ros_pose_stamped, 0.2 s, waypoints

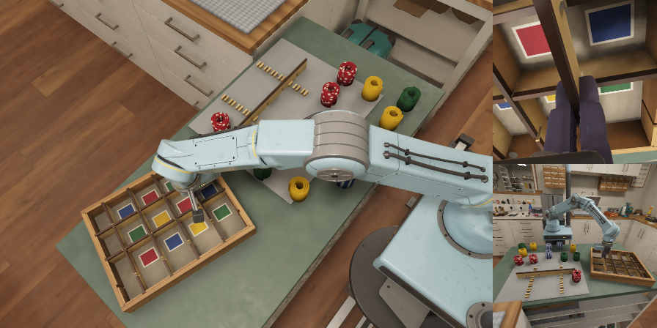R 622 379 85, 3 -1 -100, -28 -96 0, 4. Base. Camera 259 502 910, 34 -29 -89, -75 -66 -7
pose: {position: {x: 0.6216, y: 0.3793, z: 0.0849}, orientation: {x: 0.990, y: -0.143, z: 0.014, w: 0.002}}
gripper: {position: 0.0037}
base: {forward: 0.0000, left: 0.0000, turn_left: 0.000}

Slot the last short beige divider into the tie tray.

pose: {position: {x: 0.6210, y: 0.3794, z: 0.0835}, orientation: {x: 0.990, y: -0.138, z: 0.010, w: 0.001}}
gripper: {position: 0.0000}
base: {forward: 0.0000, left: 0.0003, turn_left: 0.000}
